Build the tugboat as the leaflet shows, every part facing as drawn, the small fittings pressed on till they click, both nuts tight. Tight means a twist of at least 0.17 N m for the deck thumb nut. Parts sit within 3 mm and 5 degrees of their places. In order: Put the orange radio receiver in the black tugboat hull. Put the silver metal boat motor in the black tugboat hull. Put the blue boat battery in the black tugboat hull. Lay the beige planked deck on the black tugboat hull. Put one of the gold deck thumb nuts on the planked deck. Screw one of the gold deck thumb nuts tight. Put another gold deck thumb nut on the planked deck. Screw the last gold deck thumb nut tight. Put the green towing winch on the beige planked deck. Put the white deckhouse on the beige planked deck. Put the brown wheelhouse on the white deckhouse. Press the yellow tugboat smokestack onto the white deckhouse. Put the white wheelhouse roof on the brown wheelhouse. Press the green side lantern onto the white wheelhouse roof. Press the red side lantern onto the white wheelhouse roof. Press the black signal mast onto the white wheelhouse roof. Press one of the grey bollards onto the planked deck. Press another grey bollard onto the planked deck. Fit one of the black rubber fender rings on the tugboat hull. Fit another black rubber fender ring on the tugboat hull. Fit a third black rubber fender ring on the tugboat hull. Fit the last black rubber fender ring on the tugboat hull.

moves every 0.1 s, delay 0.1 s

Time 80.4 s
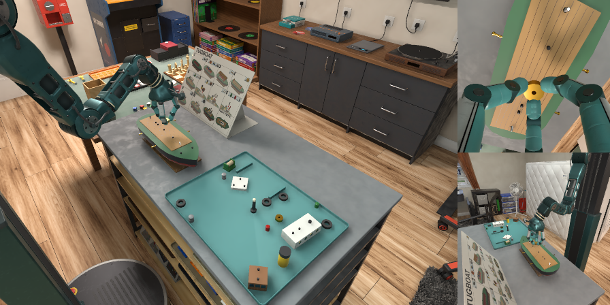C539 R436650498500600500419500442018t500483653i516509652m485509652e393611432

R456494550501476501500i485490491m514491492
R464507542500476501500i485489491m514491492
R474521531500476501500i485490491m514491492
R486526516501483501500i485490491m514491492
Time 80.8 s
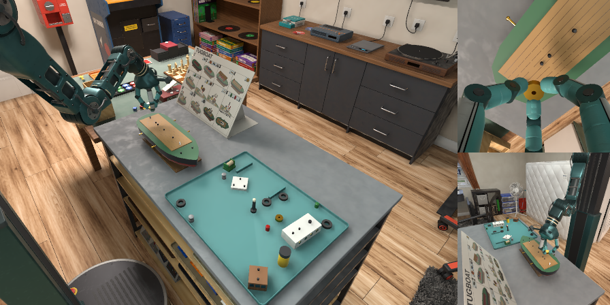C539 R421649515500600500440500420018t500483653i516509652m485509652e391607440

R496522505501490501500i485489491m514491492
R500513500i485489492m514491492
R501505499501499500500i485489492m514491492
Rt500510496i490492495m509493495
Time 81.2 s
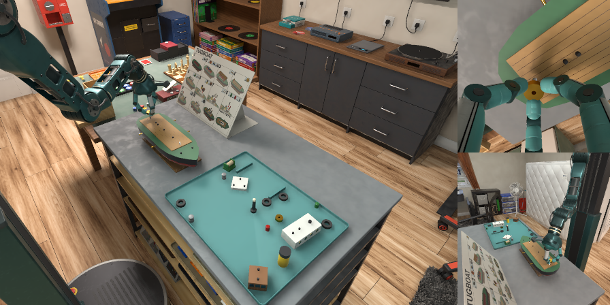C539 R417658520500600500455500411018t500483653i516509652m485509652e391607441

Ri490492494m509493495
Ri490492494m509493495
R500503499501500500500i490492494m509493495
R500507498t500511495i490492494m509493495
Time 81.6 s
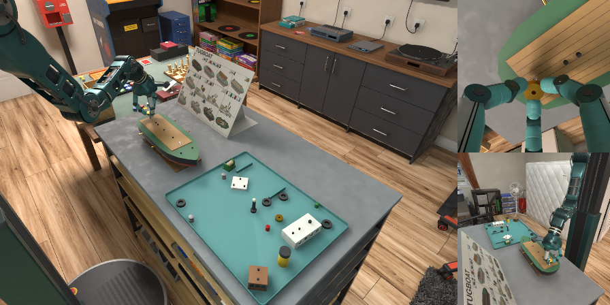C539 R417658520500600501455500411019t500483653i516509652m485509652e391607440

R500509498501500499500i490492494m509493495
R500508499i490492494m509493495
Ri490492494m509493495
Ri490491494m509493495
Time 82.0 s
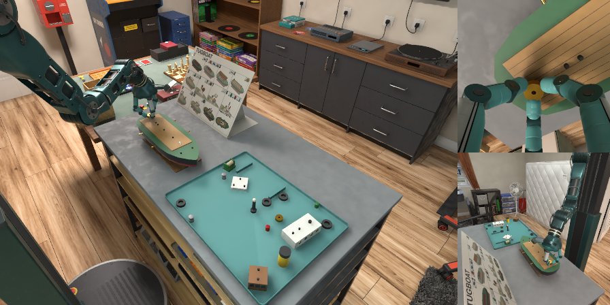C539 R417662519501600502455502411019t500483653i516509652m485509652e390608439

Ri490491494m509493495
Ri490491494m509493495
Ri490491494m509493495
R500500501499502501500i490491494m509492495
R500500501498506501500i491491494m509492495
R499500501498522501500i490491494m509492495
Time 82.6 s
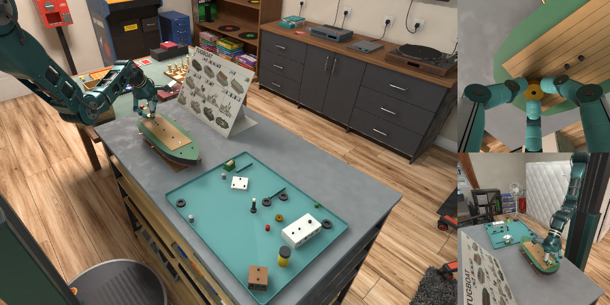C539 R417662519500600501454501411019t500483653i516509652m484509652e391608439

R499500500499539500500i491491494m509492494
R499500500500549500500t500511495i490491494m510492494
R499500500500550500500t500513494i488490493m511491493
R499500500499550500500t500514493i487489492m513490492
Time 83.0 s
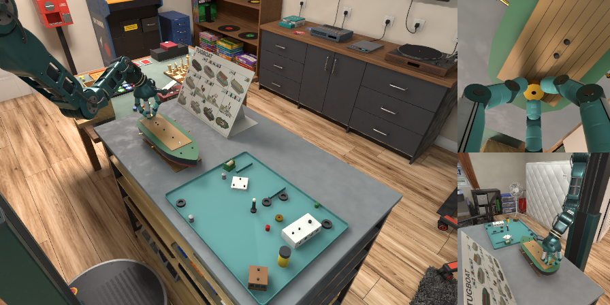C539 R417662519499600500419499441019t500483653i516509652m485509652e389605444

R499500501499550500500t500515493i486488491m513490492
R499500501499551499500i486488491m513490492
R499500501499550499500t500514493i486488491m513490492
R499500501499548500500i486488491m513490492
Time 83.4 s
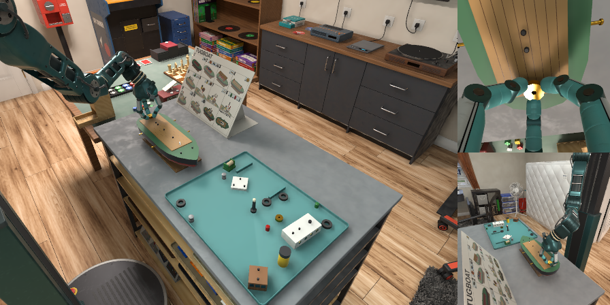C539 R417662519500600500400500510018t500483653i516509652m485509651e389597456

R500500501500545501500t500513494i488489493m512491493
R500501500500530501500t500506497i494495497m505496497
R499502500499511500500t500499500i500500501m499500500
R499502501499488500500i501500500
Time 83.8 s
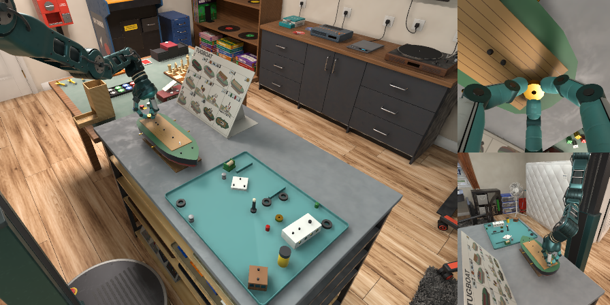C539 R417662519500600500423500564019t500483653i516509652m485509651e392584468

R499502501500468501500t500498500i501501500m499501500
R500502500500456501500t500499500i502501499m498501500
R500501499500450501500t500499499
R500501499500449500500t500499499i502501499m499500500
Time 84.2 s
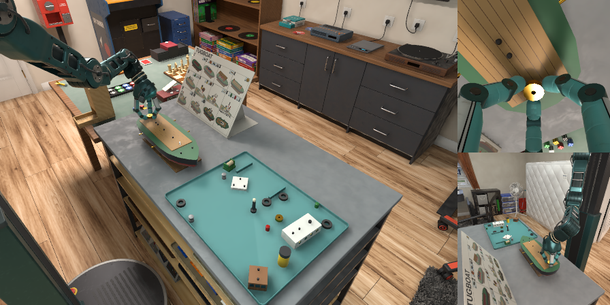C539 R417662519500600500406500533024t500479653i518510652m483510651e390592461

R500501499501449500500i501500500
R500500499501449500500t500498500m499500500
R500500499500449500500m499501501
R500500499500450500500
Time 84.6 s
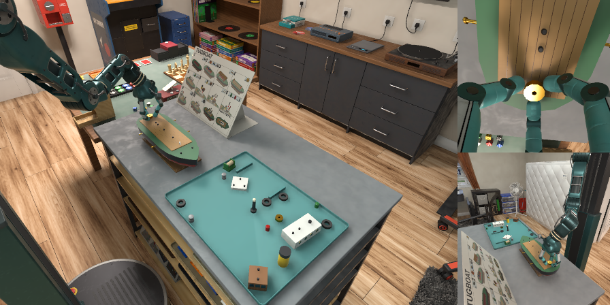C539 R417663519499600499408499461026t500478652i519511652m482510651e388603448

R500500500501450501500
R501500500501462500500t500505500i497498500m504498500
hold
R500500500500508500500t500505500i496498500m504498500
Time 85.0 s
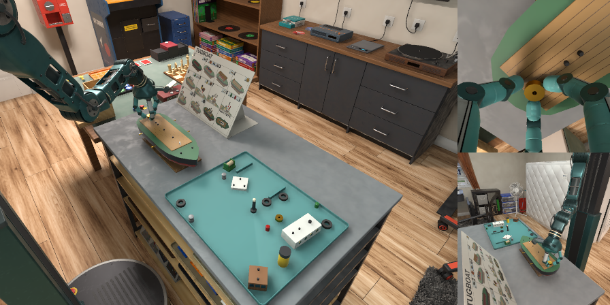C539 R417663519500600499452499413026t500478652i519511652m482511652e391607441

R500501499500531501500t500501499i499499499m501499499
R500501500500545500500t500504498i494497497m506497497
R500500500500550500500t500508496i491495495m510494494
R500500501499551499500t500511495i488493494m513492493
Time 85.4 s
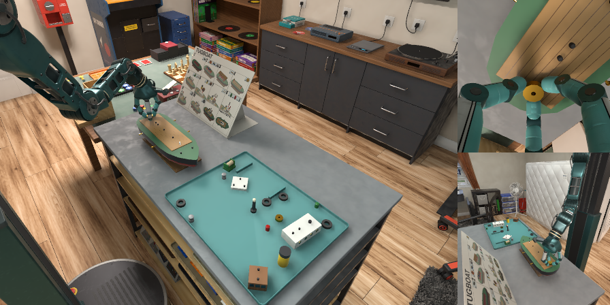C539 R417663519499600500420499440020t500481652i516509652m484509652e389605445

R500500501499551499500t500512494i488493493m514492492
R500499500500551499500t500512494i487493493m514491492
R500499500500551500500
R500499500500548500500
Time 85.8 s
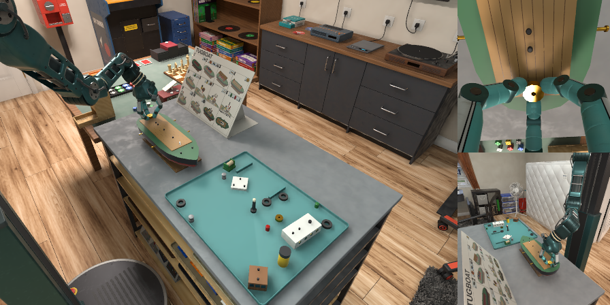C539 R417663519500600500400500500018t500482652i515509651m485508651e388599454

R500499500499543500500
R500499500499538500500t500510496i490494495m511493494
R500499500500523500500t500504498i496498498m504497498
R500499499500506500500t500499500i501500500m499500500
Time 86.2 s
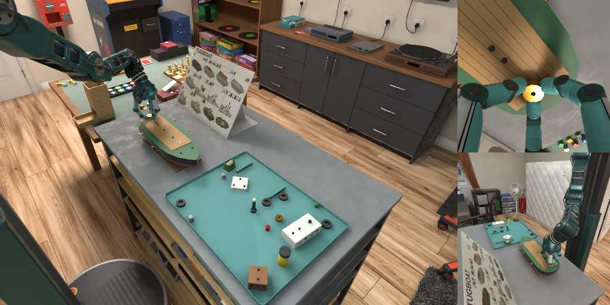C539 R417663519500600500423500563019t500482652i515509651m485508651e392583470

R500499500500484500500t500499500
R500499500500466501500t500499500i501501500m499501500
R500500499500456500500
R500500499501452500500
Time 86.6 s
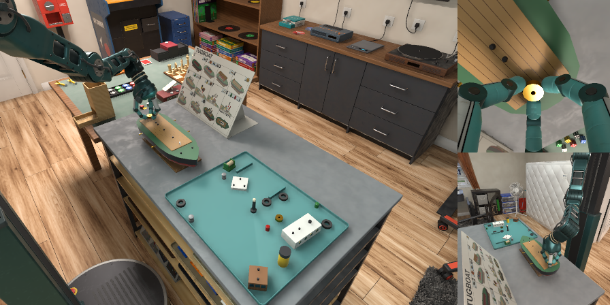C539 R417663519499600499408499538023t500479652i518510652m484509652e390593461

R500500500501450500500
R500501500500449500500i499499499
R500501499500449500500
R500500499501450500500
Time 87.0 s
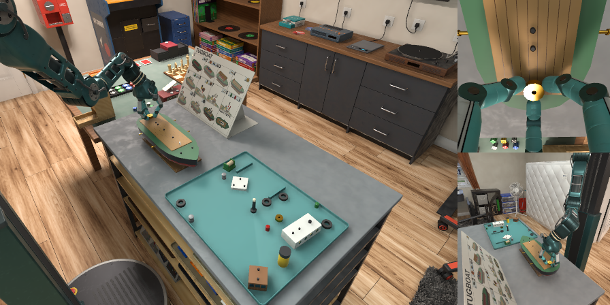C539 R416663519499600499403499477023t500480652i518510651m483510652e388601451

R501500499501450500500
R501500500500450500500i498499500
R501500500501462500500
R501500501501481500500
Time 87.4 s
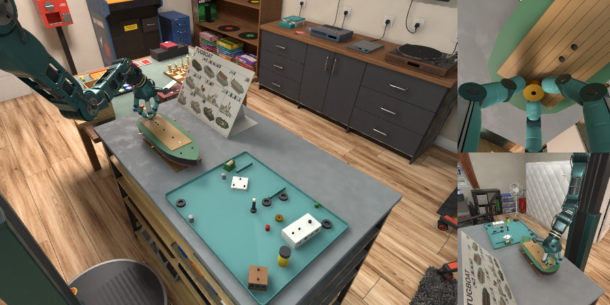C539 R416663519500600499443499418023t500480652i517510651m483510652e390607441

hold
hold
R500500500500501500500i500500501m499501501
R500500499500502500500t500504501i501501501m503498501
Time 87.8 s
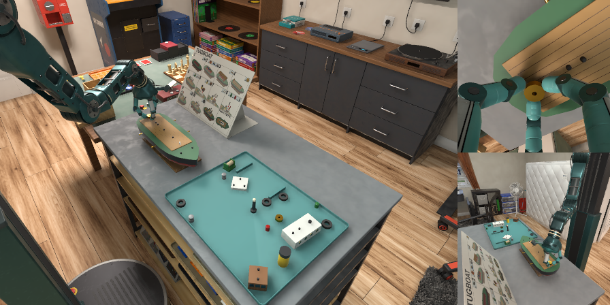C539 R417663519500600500457500410023t500480652i518510652m483510652e391607440

R500501499500506500500t500504500
R500501499500523500500t500504500
R500501499499540500500t500503497i493496497m505497496
R500501500499549500500t500508495i487493494m511493493
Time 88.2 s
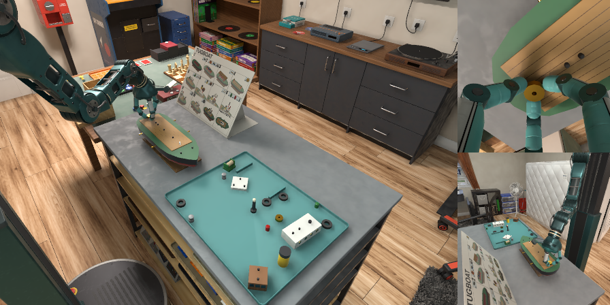C539 R417662519500600500445500417022t500482653i519511653m484509653e390607441

R500500500500550500500t500513493i483490491m515491490
R500499500500551499500i486492493m514492492
R500499500500551499500
R500499500500551500500
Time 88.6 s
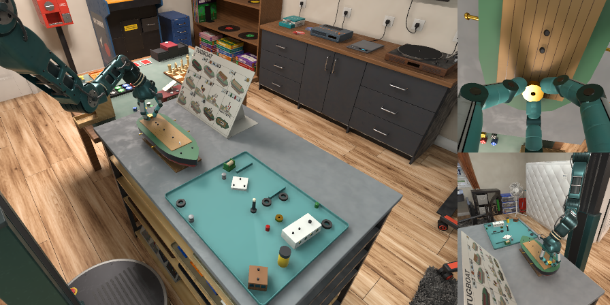C539 R416663519499600500404499473018t500482652i515509651m486508651e388602449

R500499500500550500500m514491492
R500499500499547500500
R500499500499543500500t500512495i488492494m513492493
R500499499500531500500t500506498i494496497m506496497
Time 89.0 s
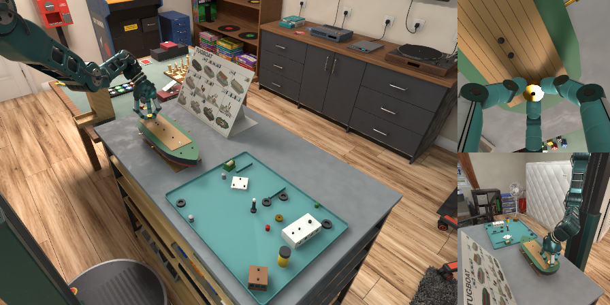C539 R417663519500600500410500543018t500482652i515509651m486508651e390591463

R500499499500513500500t500499500i499500500m499500500
R500499499500490500500i501500500
R500500499500469501500t500498500i501501500m499501500
R500500499500456500500
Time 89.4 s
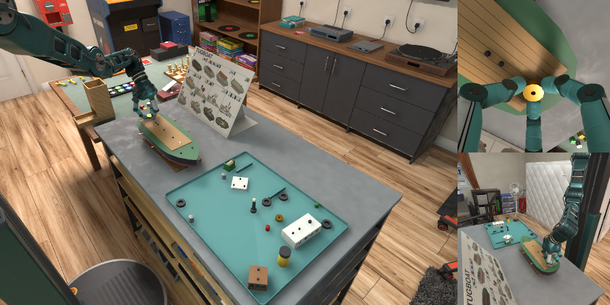C539 R417663519500600500417500556022t500480652i517510652m484509652e391589465

R500500500500451500500
R500500500500450500500t500500499
R500501499500450500500m500500499
R500500499501450500500
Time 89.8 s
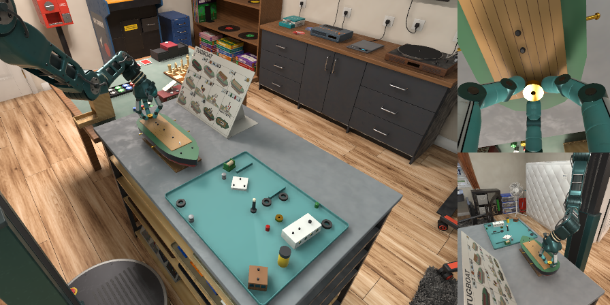C539 R417663519499600499400499498023t500479652i517510652m483510652e389598454

R500500500501449500500
R501500500501449500500t500501500
R501500499501450500500
R501500500501460500500t500503501i501501500m502499501
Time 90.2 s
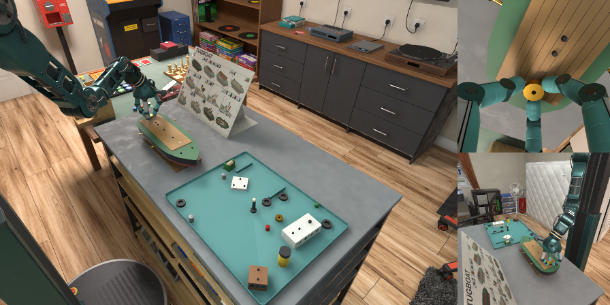C539 R416663519499600499427499432023t500479651i517510652m483510651e389606443

hold
R500501500500505500500t500504500
R500501499499529500500t500501500i499499500m501500500
R500501499499544500500t500505497i492496497m507496496
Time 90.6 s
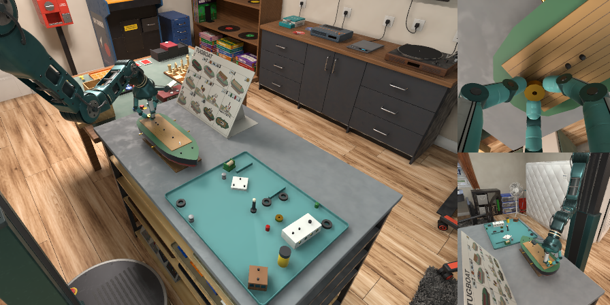C539 R417662519500600500451500413022t500481653i519511652m484509652e390607440

R500500500500550500500t500510495i486492494m513493493
R500500500500551499500t500513494i485491492m515491491
R501499500500551499500i487492493m514492492
R501499500500551500500i488493493
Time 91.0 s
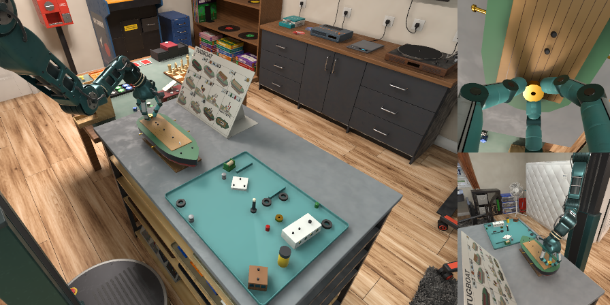C539 R416663519499600500407499463018t500482652i515509651m486508651e388603447

R501499500500551500500
R500499500499549500500
R500499499499545500500
R500499499500540500500t500509496i491495496m510494495
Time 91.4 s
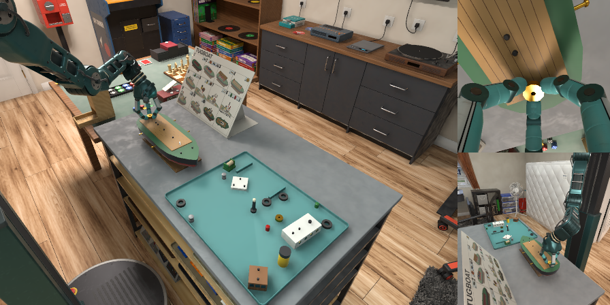C539 R417663519500600500406500533018t500482652i515509651m486508651e390593461

R500499499500524500500t500503499i497498499m504498499
R500499499499504500500t500499500i501500500m499500500
R500499499500481500500t500499500
R500500499500464501500t500498499i501501499m499501499
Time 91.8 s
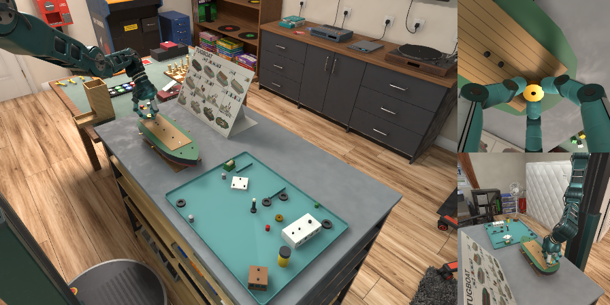C539 R417663519500600500423500564020t500481652i516509652m485509652e392584469

R500500499500454500500
R500500500500450500500t500499500
R500500500501449500500
R500500500501449500500i499500500
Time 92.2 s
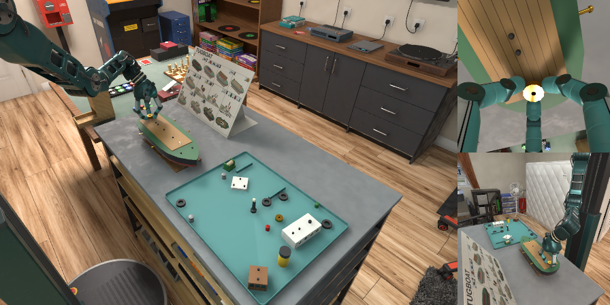C539 R417663519500600499400500509024t500479652i517510651m483510651e389597456

R500500499501450500500
R500500499500450500500
R501500499500449500500t500501500
R501500500501450500500
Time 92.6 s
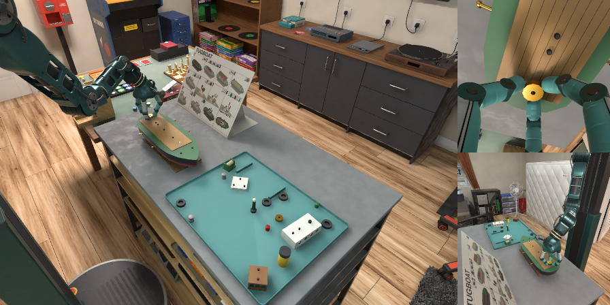C539 R416663519499600499419499441024t500479652i517510651m483510651e389605444

R501500500501466500500
R501500501501486500500
hold
R500501500500500500500
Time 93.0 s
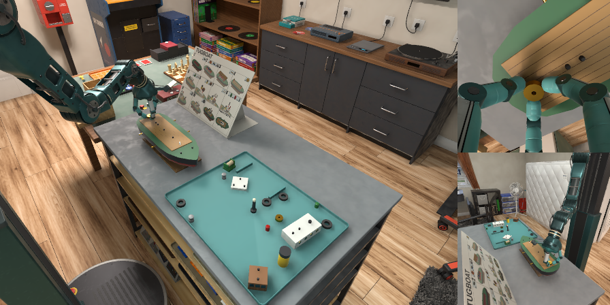C539 R417662519500600500457500410023t500480652i517510651m483510651e391607440

Rt500501500i502501501m499501501
R500500500500501500500t500504500m502499501
R500500499500504500500t500504500i502501501
R500500499500519500500t500504501m503498501
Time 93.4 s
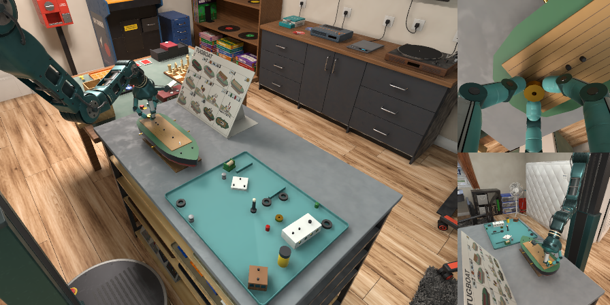C539 R417663519500600500456500410024t500481652i519511652m483510652e391607440

R499500499499537500500t500501499i499499499m501499499
R499500500499547500500t500507497i492496497m507496496
R500501500500550500500t500512493i486492493m513492492
R501500499500550499500t500515493i485492493m514492492
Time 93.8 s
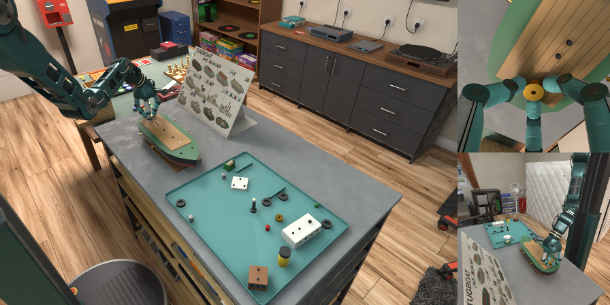C539 R416663519499600500422499437021t500481653i518510651m485509652e389606444

R500499499500550499500i488493493
R500499499500550500500i489493494
R500499499500550500500
R500499499499550500500m513492493
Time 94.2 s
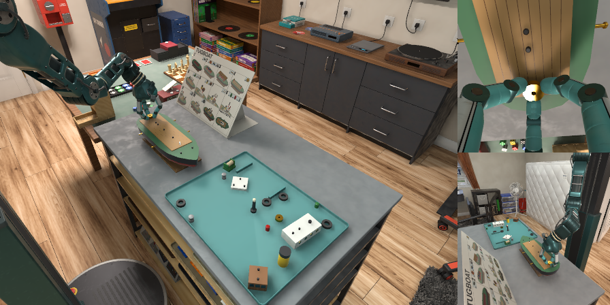C539 R417663519500600501401500513018t500482652i515509650m485509651e389596458

R500499499499549500500t500511495i490494495m512493494
R500499499499533500500t500505498i496497498m505497498
R500499499500510500500t500499500i501500500m499500500
R499499499500484501500t500499500
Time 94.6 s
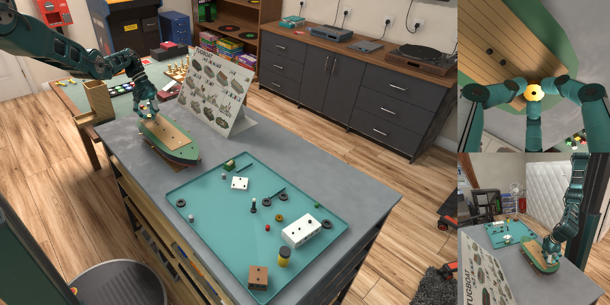C539 R417663519500600500422500563019t500482652i516509651m485509651e392584468

R499500499500464501500t500498500i501501500m498501500
R499500499500452500500
R500500500501449500500
R500500500501450500500
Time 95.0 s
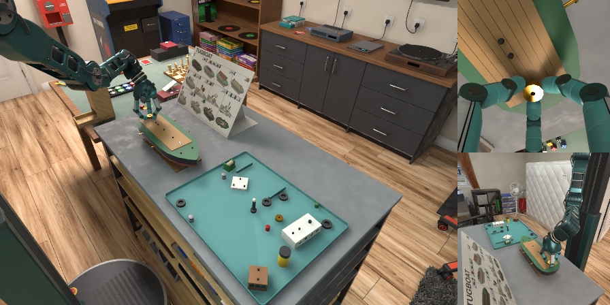C539 R417663519499600500403500526023t500479653i517510651m483510652e389594460

R500500500500450500500t500501499i498499500
R500500499500450499500
R501500499501450500500
R501500499501450500500i498499499
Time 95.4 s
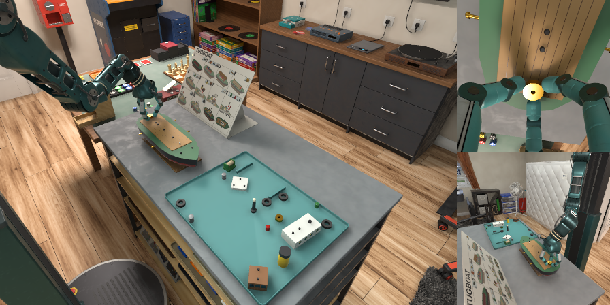C539 R416663519500600499415500448024t500479652i517510651m483510652e389605444

R501500500500452500500t500499500i502501501m500500501
R501500500500468500500t500499500m503498500
R501500501501489500500
R500501500500515500500t500501500m501500500
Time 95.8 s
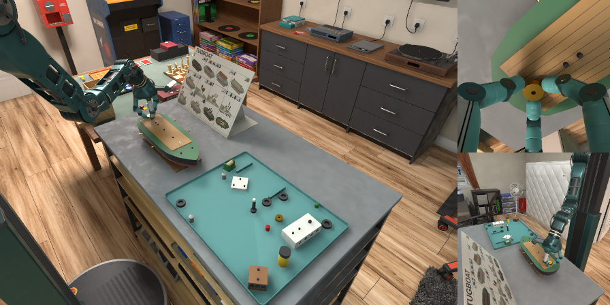C539 R417662519500600499453500412024t500478652i518510652m483510652e391607440

R500501499500536500500t500506498i493496497m506496497
R500500500500548500500t500511496i487493494m512493493
R500500501500551500500t500512494i485491492m515491491
R501500501500550499500i488493494
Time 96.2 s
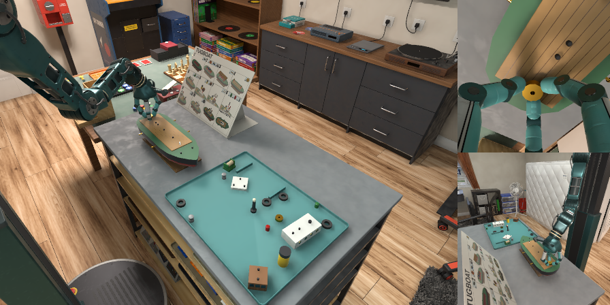C539 R416663519499600500422499437020t500480652i515509651m485509652e389606443

R501499500500550499500t500511495
R501499500500550500500
R501499500499550500500
R501499500499550500500
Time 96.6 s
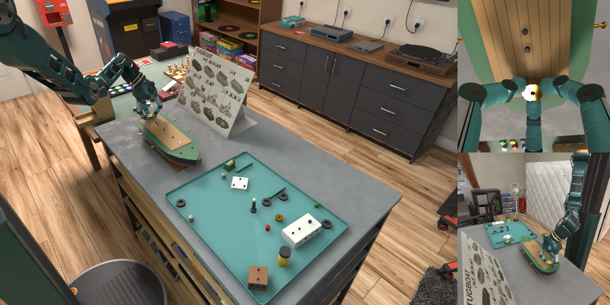C539 R416663519500600501400500504018t500481651i515508651m485508651e388598455

R501499499500549500500t500509496i490494495m512493494
R501499499500533500500t500504499i496498498m505497498
R500499499499511500500t500499500i501500500m499500500
R500500499500484500500
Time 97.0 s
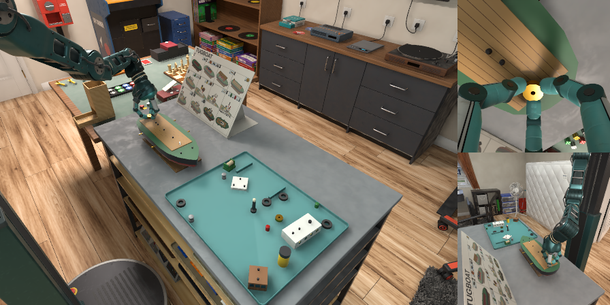C539 R417663519500600500423500564019t500481652i515509651m485509652e392584469

R500500499500463501500
R500500499500452501500
R500500499500450500500
R500500500501450500500
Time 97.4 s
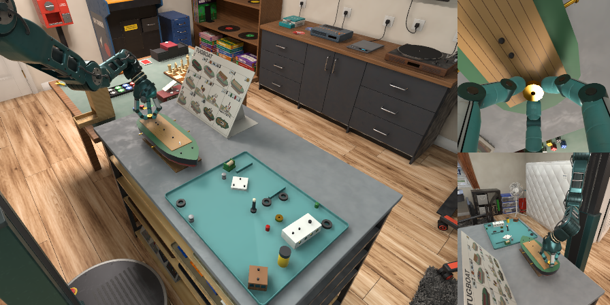C539 R417662519499600499402500517022t500480651i517510651m484509652e389597456

R499501500501450500500
R500501500501450500500
R500500499501449500500
R501500500501450500500i498499499
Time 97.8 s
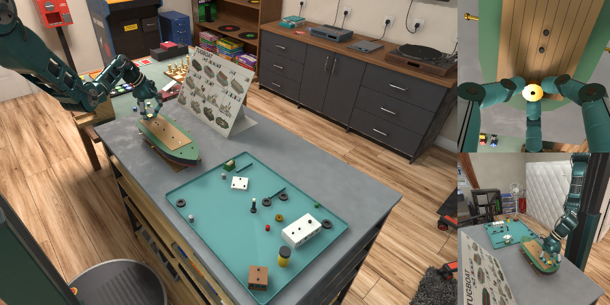C539 R416663519500600499410499456022t500479652i517510651m484509651e388604447

R500500500500451500500
R501500500501466500500
R501500501501485500500i498499499
hold
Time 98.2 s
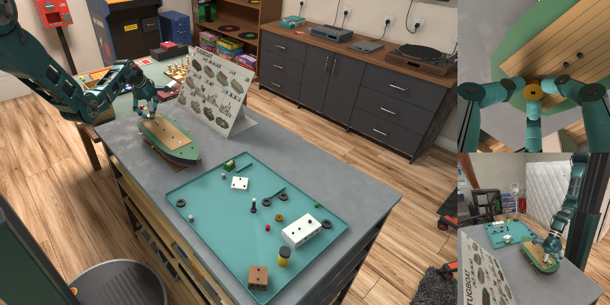C539 R417663519500600500454500411022t500480651i516510651m484509651e391607440

hold
R501500501500502501500t500499501i501501501m498501501
R501499501500507501500t500503501i502501501
R501500500500523500500i502501501
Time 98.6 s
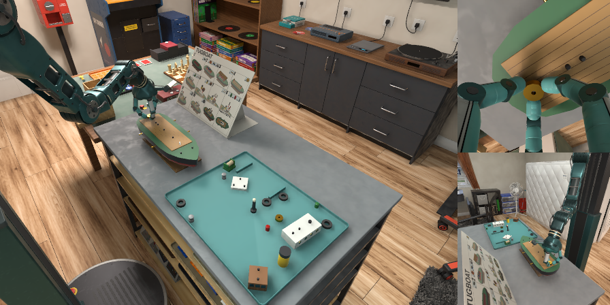C539 R417663519500600500456500410022t500480652i517510651m484509652e391607440

R500501500499539500500t500504500
R499500500499548500500t500502499i497498499m504498499
R499500500500550500500t500507496i490494496m510494495
R499500499500550499500t500512494i485491492m516491492
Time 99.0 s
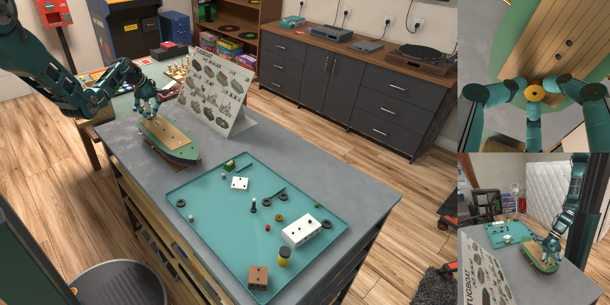C539 R417662519499600500420499440023t500481653i518511652m482510652e389605444

R499500500500550500500t500512494i485491492m515492492
R499499500499550500500
R499499501499550500500
R499499501499549500500i487492493
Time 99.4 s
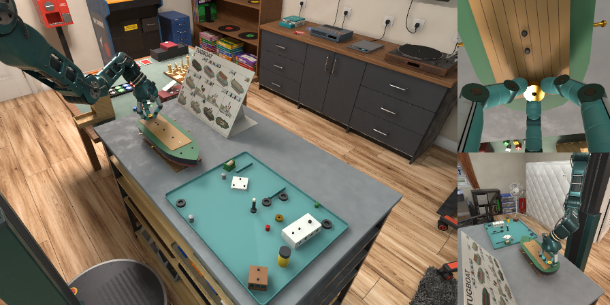C539 R417663519500600500401499517018t500483652i516509651m485509651e389595459

R499499501500546500500t500509496i489494495m511493494
R499499501500529500500t500503498i496498498m504497498
R500499501500508500500t500499500i501500500m499500500
R499499501500483501500t500499500m499501500
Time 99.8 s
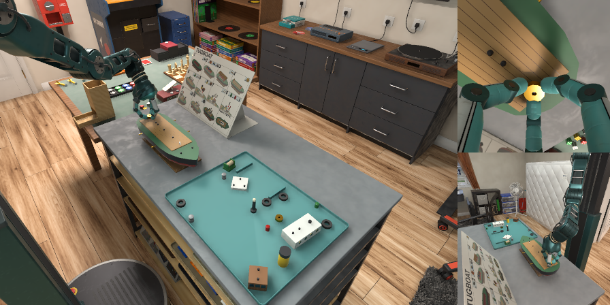C539 R417663519500600500422500563019t500482652i516509651m485509651e392585468

R499499501500464501500t500499500i501500500m498501500
R499500500500454500500
R500501499500450500500
R500501499500450500500
